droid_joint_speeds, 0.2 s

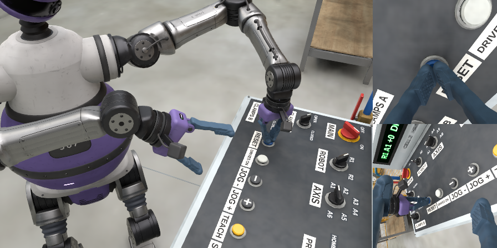R joints 96 -9 -81 73 -95 43 -84, 472 293 1116, 21 81 -55, -6 -55 -83, 100. L joints 28 106 -38 109 101 -77 9, 339 551 944, 0 0 -100, 0 -100 0, 0. Torso joints 205. Camera 895 69 1602, -70 28 -66, 37 93 0

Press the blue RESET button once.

[-0.40, -0.24, -0.15, -0.33, -0.48, -0.80, 0.10, 0.00, -0.05, -0.06, -0.06, -0.03, -0.06, 0.08, 0.00, 1.00, 0.000]
